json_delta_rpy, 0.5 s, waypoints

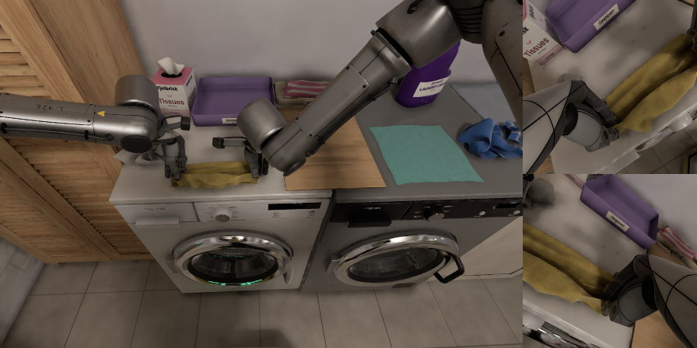R 583 18 35, -17 0 -99, 99 0 -17, 0, tips 18 48 132, 25 60 135, 6 59 134, -11 57 131. L 569 222 45, -41 1 -91, -91 0 41, 0, tips 18 -46 133, 25 -60 136, 6 -58 134, -11 -54 132. Base. Head 0 49. Camera 134 2 548, 66 0 -76, 0 -100 0

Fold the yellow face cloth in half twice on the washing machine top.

{"right": {"position": {"x": 2.3, "y": 1.3, "z": -4.3}, "rotation": {"roll": -0.1, "pitch": -3.8, "yaw": 0.0}, "thumb": {"thumb_x": 1.0, "thumb_y": 11.9, "thumb_z": -5.0}, "index": {"index_x": -1.5, "index_y": -9.2, "index_z": -3.3}, "middle": {"middle_x": 0.0, "middle_y": -2.8, "middle_z": -1.2}}, "left": {"position": {"x": 10.4, "y": -0.1, "z": -9.9}, "rotation": {"roll": 0.0, "pitch": -8.9, "yaw": 0.0}, "thumb": {"thumb_x": 1.0, "thumb_y": -16.0, "thumb_z": -6.2}, "index": {"index_x": -2.2, "index_y": 12.4, "index_z": -4.9}, "middle": {"middle_x": 0.2, "middle_y": 2.8, "middle_z": -0.9}, "ring": {"ring_x": 0.0, "ring_y": -0.5, "ring_z": 0.0}}, "base": {"forward": -0.2, "left": 0.0, "turn_left": 0.0}}
